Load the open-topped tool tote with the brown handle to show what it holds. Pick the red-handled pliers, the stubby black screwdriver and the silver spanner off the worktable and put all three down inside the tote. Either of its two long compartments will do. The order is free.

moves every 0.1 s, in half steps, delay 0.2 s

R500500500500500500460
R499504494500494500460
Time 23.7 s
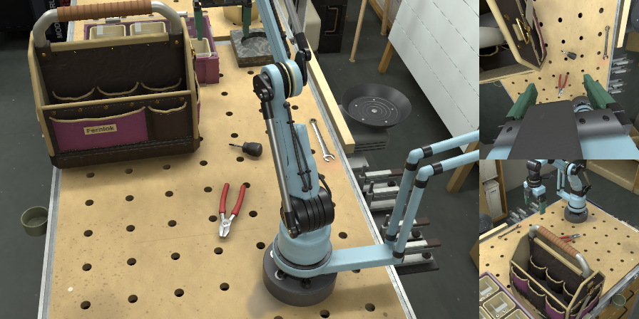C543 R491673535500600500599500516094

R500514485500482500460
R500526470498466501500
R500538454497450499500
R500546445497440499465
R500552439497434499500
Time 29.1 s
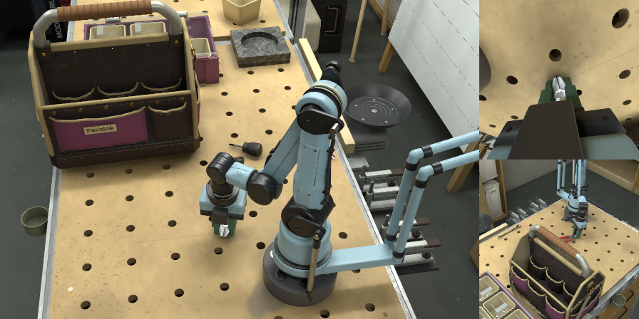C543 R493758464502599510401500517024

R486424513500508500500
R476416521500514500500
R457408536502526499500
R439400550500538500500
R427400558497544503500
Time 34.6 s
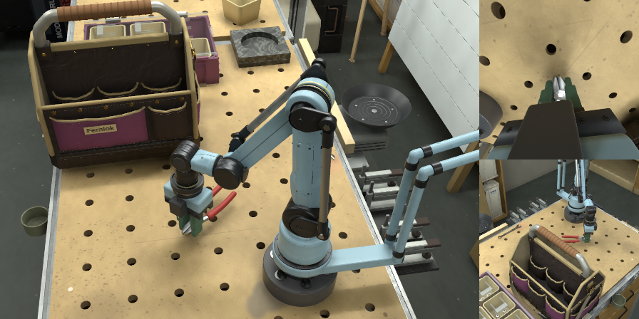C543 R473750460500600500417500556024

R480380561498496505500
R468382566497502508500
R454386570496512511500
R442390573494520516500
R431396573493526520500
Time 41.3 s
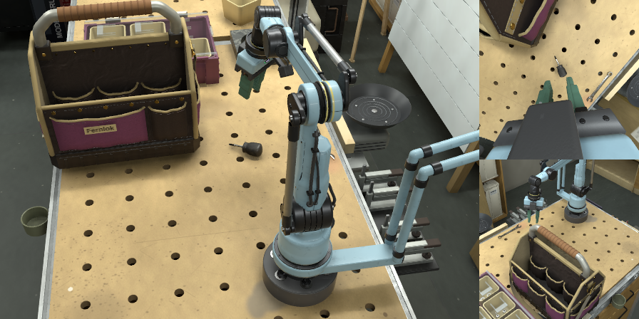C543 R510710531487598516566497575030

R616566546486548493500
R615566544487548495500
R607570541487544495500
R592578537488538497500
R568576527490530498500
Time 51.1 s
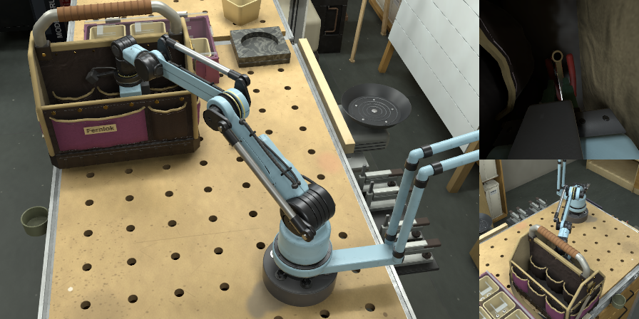C543 R434739536500600500518500402016

R500444500
R499434498502498499500
R500424496
R503406488510500502500
R507388480519500503500
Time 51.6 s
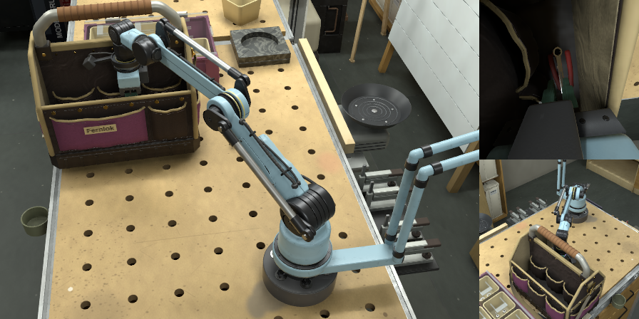C543 R434726536500600500518500402016

R515396474519490505508
R532430473513474505500
R546462476506464504500
R555476472502458504500
R569486468497444503500
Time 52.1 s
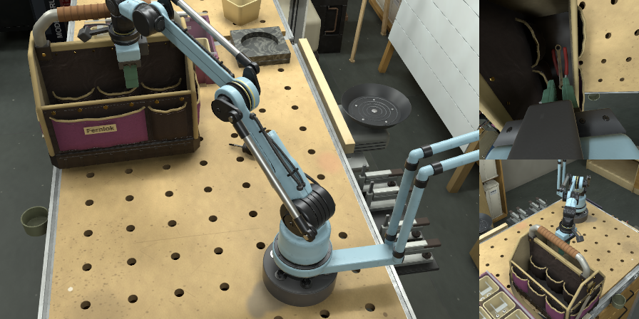C543 R438703531496599512526512404016

R582496467494434502500
R584504468494428501500
R585508470493426499500
R583512475493428499500
R578516479493428499500
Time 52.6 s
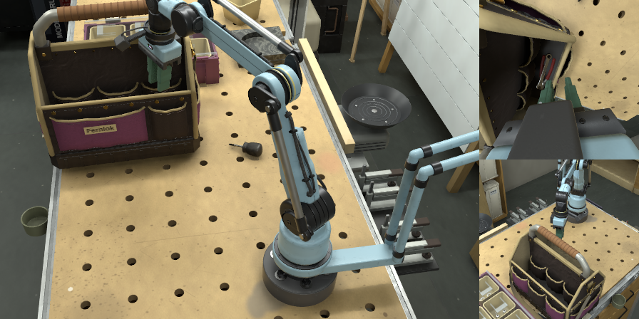C543 R456700523489599506569512429024

R574522485492426497500
R572526491494426496500
R566532498494426496500
R563538504495426493500
R556544513495426493500
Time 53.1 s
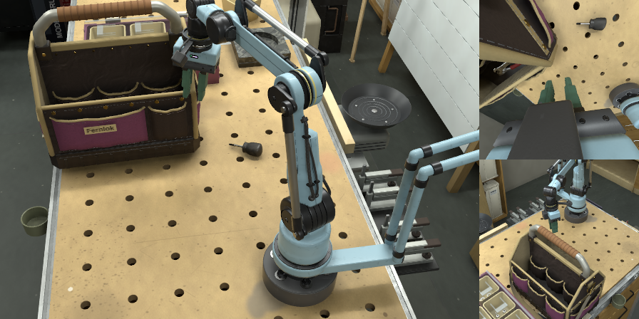C543 R476705519490599493598509484024

R551550522497428493500
R544560531497428493500
R537566536497428493500
R535570541499428494500
R534576544499428494500
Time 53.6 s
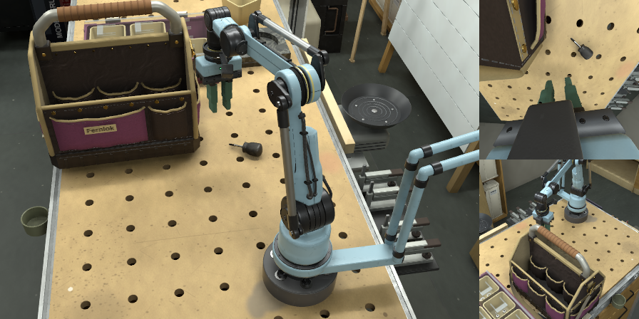C543 R490717523502599487588504547024

R531584541501432493500
R526586535502444495500
R516572522501464497500
R507552510501484497500
R502526504
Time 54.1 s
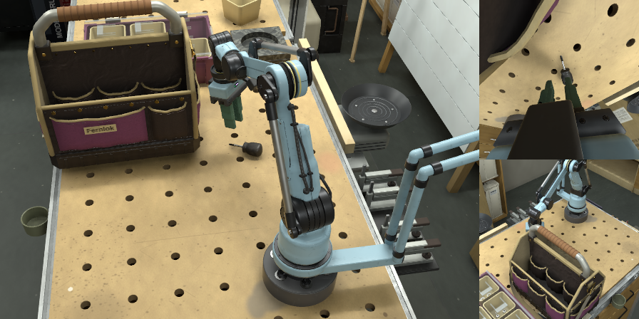C543 R498737533515599492547501589024

R500508500500498500500
hold
hold
R501514502500502500500
R501530502
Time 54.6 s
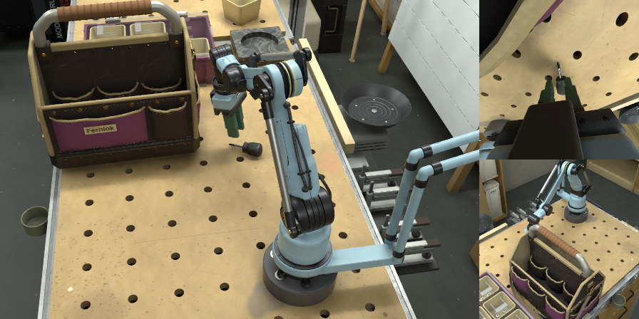C543 R499744534516598493539500592024

R499540503500502500500
R498544501
R500540500
R500530500
R501524502
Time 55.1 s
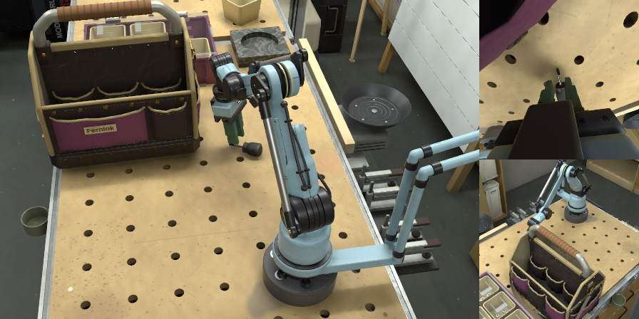C543 R499752535516598493540500591024

R500520500
R500512500
hold
hold
R500500500
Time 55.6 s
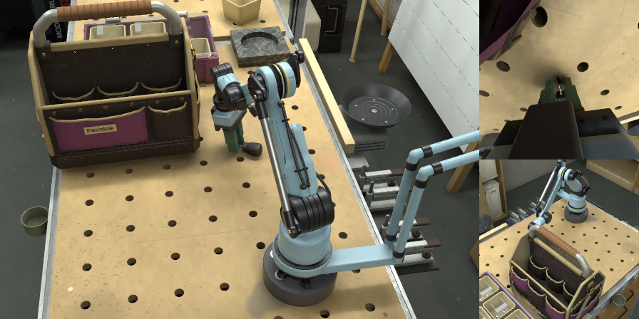C543 R499758535516598493540500591024

hold
R500500500500500500476
hold
hold
hold
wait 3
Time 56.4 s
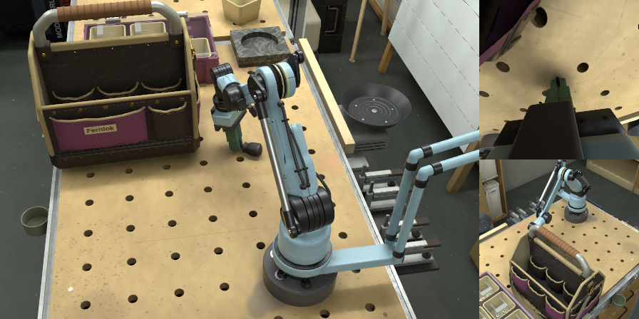C543 R499758535516598493540500591005

hold
R500480500
R499456498
R497428493503498501500
R494406485503494501500
R483394470505486502500
R469394459509478505500
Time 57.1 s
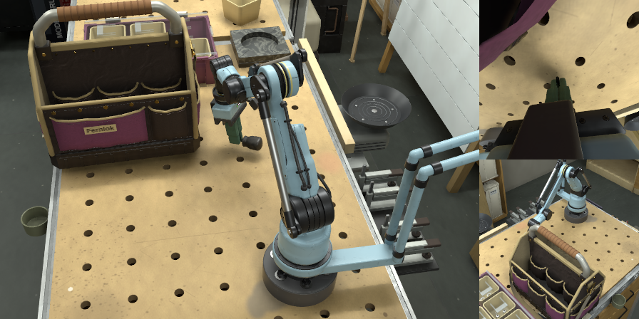C543 R499750534516599493540500592005

R449398457511478506500
R434402463511482506500
R422404470511486506500
R414406476510486509500
R409412485510486509500
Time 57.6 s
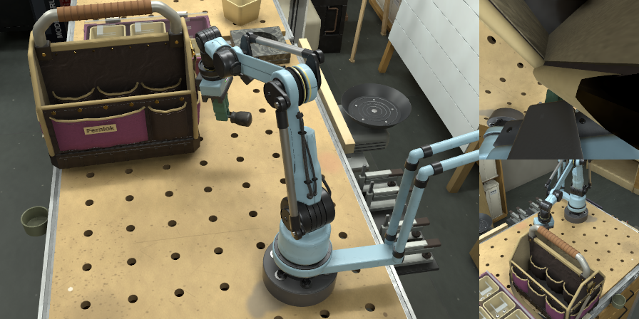C543 R489723525512599503526494596005

R401416493510482509500
R392430507508476508500
R388448522507470506500
R395476539504466505500
R400498550502464504500
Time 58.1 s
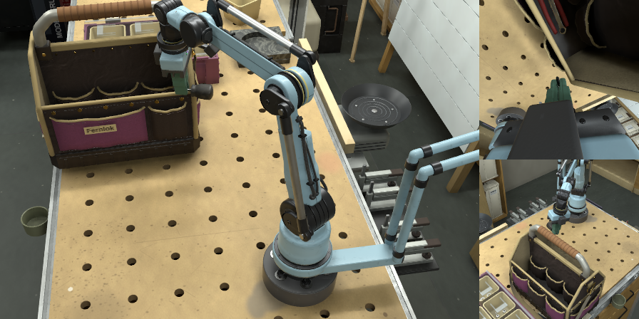C543 R464700522504599513511487599005

R419528550494468502500
R443556544489476500500
R467568536487486499500
R486558523487496499500
R498536512491500499500
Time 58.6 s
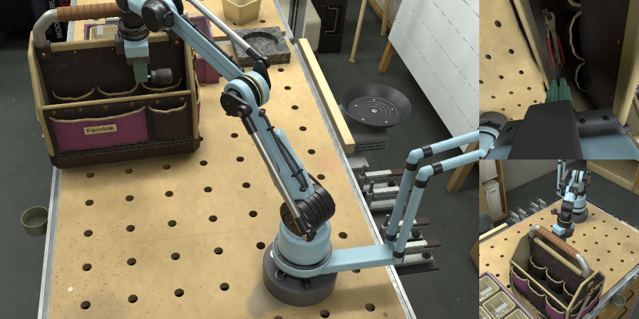C543 R442702532499599511484489598005

R500516504
hold
R500500500
hold
R500504500499500498500
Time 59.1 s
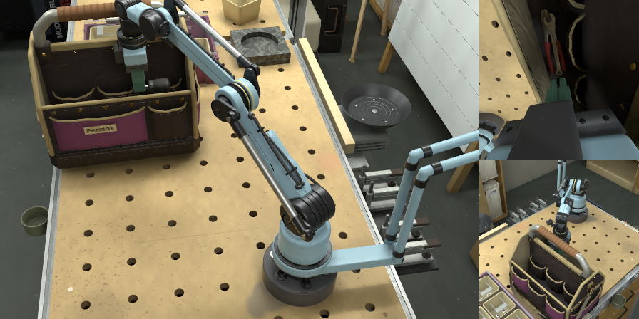C543 R440711536499600505482495598005

R499520503497500499500
R499536507496500500500
R499550509495500498500
R500556511495500498500
R499550507
R500540504
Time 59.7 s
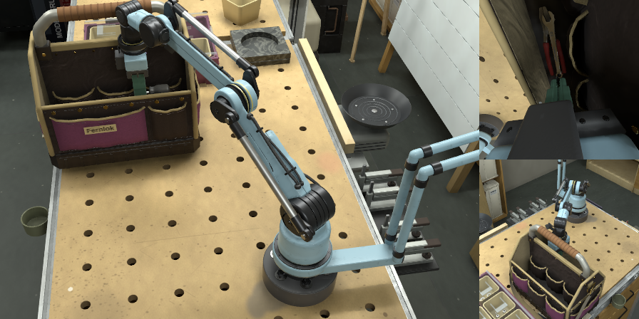C543 R440717537500600502482498598005

R498532501
R500528500
R500526500
R500524500
R500524500
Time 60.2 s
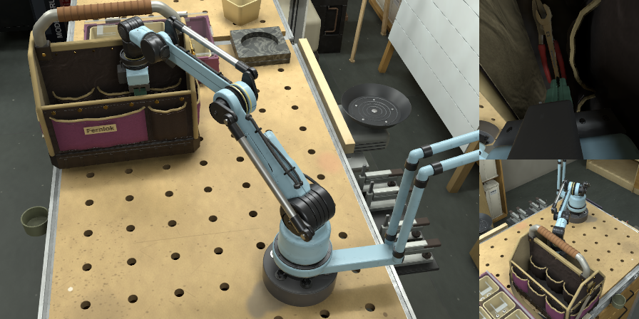C543 R440728538500600501482499598005

R500524500
R500524500
R500524500
R500524500
R500522500
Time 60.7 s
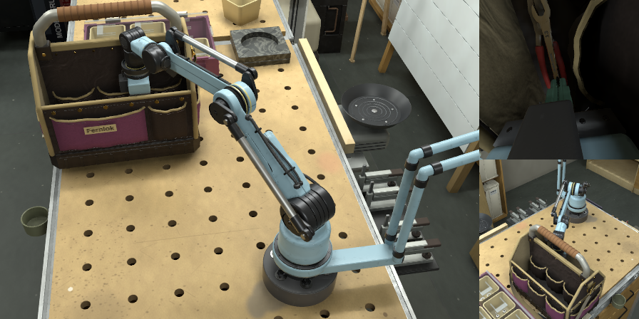C543 R440734538500600501482499598005

hold
R500504500
hold
hold
R500500500498500501514
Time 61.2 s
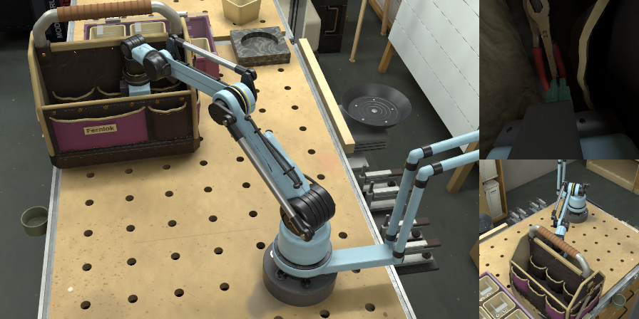C543 R440739538500600501482499598005

R500500500498500501506
hold
hold
hold
hold
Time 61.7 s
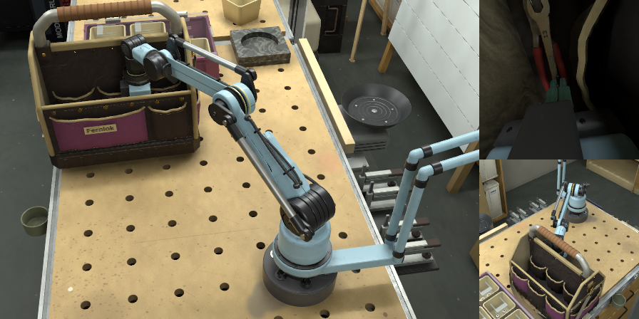C543 R440739538500600500482500598012

hold
hold
R500496500
R502482499
R503466501
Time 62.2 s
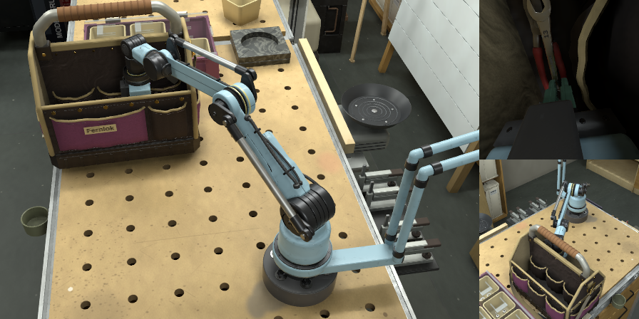C543 R440739538500600500482500598011

R501454502
R500446500
R499440498
R500436496502500499500
R502420488507500501500
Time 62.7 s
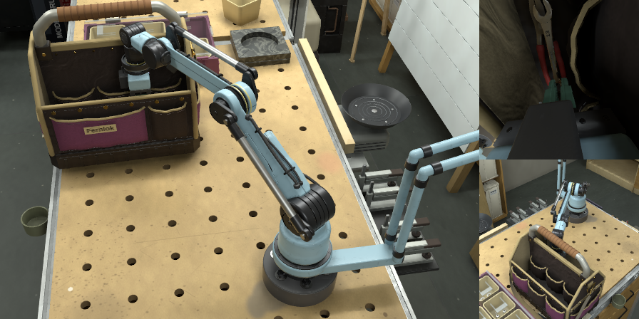C543 R440730538500600500482500598011

R504402479510500502500
R506392469510500502500
R508392457506500499539
R510404441497500499500
R511424434491500499500
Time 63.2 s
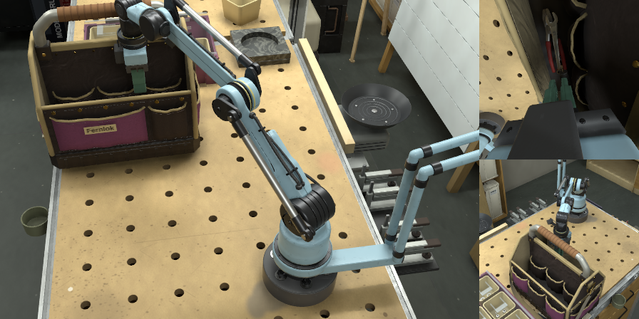C543 R441707534499600505482495598011

R510446441491500499500
R509466459493500499500
R505486481
R501496493
R499500498
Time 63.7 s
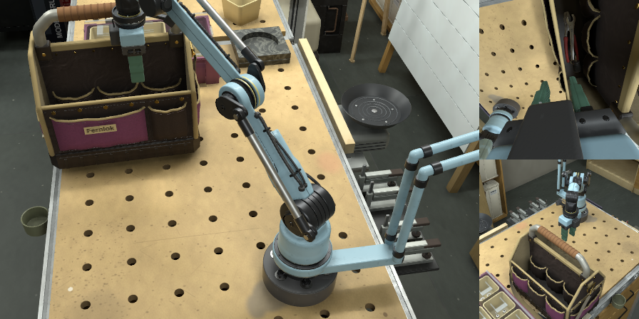C543 R443689520500600501482499598049

hold
hold
hold
hold
hold
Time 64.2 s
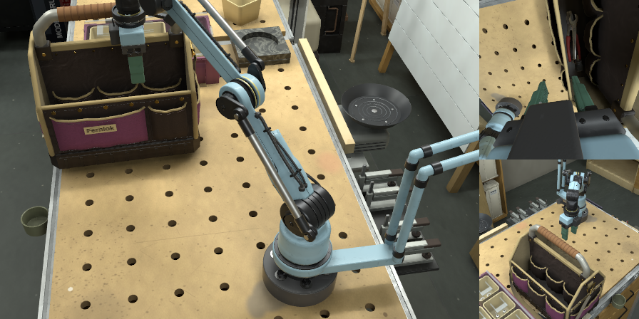C543 R443689519500600500482500598050

hold
hold
hold
hold
hold
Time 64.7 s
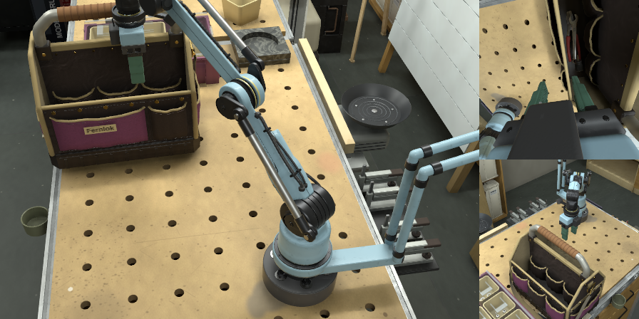C543 R443689519500600500482500598050

done
